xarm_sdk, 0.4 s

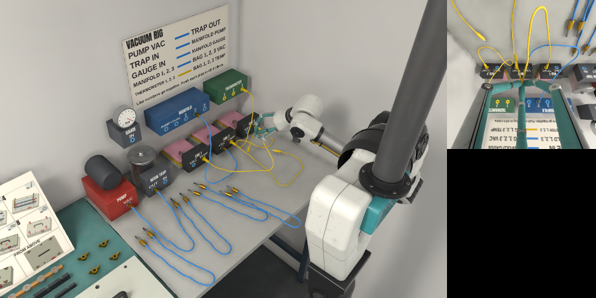R 546 -409 196, 71 -6 -71, 42 84 35, 0, tips 0 -5 200, 6 4 201, -4 3 201. Base. Camera -149 555 1101, 51 -57 -64, -74 -67 0
arm.set_servo_cartesian([545.8, -408.7, 196.3, 153.7, 38.1, 136.8])
arm.set_gripper_position(0)
arm.move_thumb(0.0, -5.2, 200.4)
arm.move_index(6.1, 4.5, 200.6)
arm.move_middle(-4.3, 3.3, 200.7)
base.move(0.0, 0.0, 0.0)

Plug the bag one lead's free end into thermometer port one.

arm.set_servo_cartesian([545.5, -408.0, 196.1, 153.8, 38.0, 136.7])
arm.move_thumb(0.0, 2.2, 198.0)
arm.move_index(-2.2, -1.7, 197.3)
arm.move_middle(4.1, -2.1, 197.0)
